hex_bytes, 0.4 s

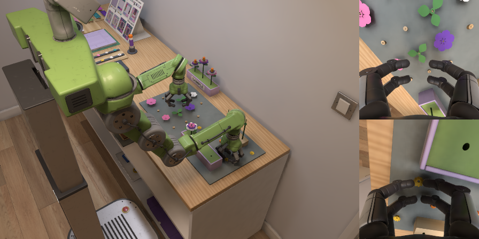R 235 1161 954, 0 100 0, -76 0 65, 14, tips 18 -15 130, 18 14 130, -18 10 129, -18 -12 129. L -2 1092 1254, 0 100 0, 100 0 7, 34, tips 18 25 130, 18 -25 130, -18 -25 130, -18 25 131. Base. Camera 1180, 0 69 72, 100 0 0

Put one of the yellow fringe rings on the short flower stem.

7FB805653800800800EBA800800800800800800800800800800800800800800800800800800B9F800800800800800800800800800800800800800800800
